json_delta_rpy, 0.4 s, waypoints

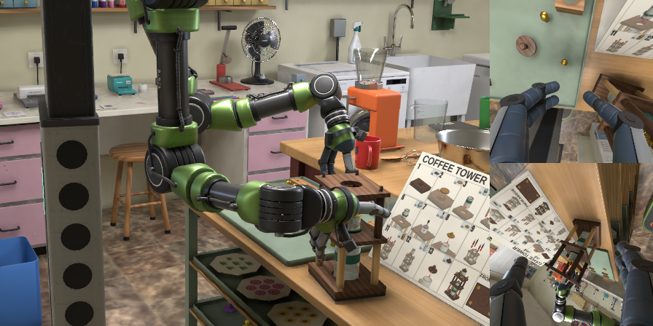R 379 -442 226, 57 54 -62, -81 22 -55, 126, tips 0 -75 146, 12 74 147, -12 74 147. L 532 -36 190, -1 0 -100, 21 -98 0, 34, tips 0 26 145, 12 -25 146, -12 -25 146. Base. Camera -198 -1606 725, 28 92 -27, 96 -29 2

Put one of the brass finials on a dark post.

{"right": {"position": {"x": 0.1, "y": 0.2, "z": -0.1}, "rotation": {"roll": -0.1, "pitch": 0.0, "yaw": 0.0}}, "left": {"position": {"x": 16.4, "y": 26.3, "z": -125.1}, "rotation": {"roll": 0.0, "pitch": -0.4, "yaw": 5.8}, "grip": 0.28, "thumb": {"thumb_x": 0.0, "thumb_y": 0.4, "thumb_z": 0.1}, "index": {"index_x": 0.0, "index_y": 0.1, "index_z": -0.1}, "middle": {"middle_x": 0.0, "middle_y": -0.3, "middle_z": -0.1}}}
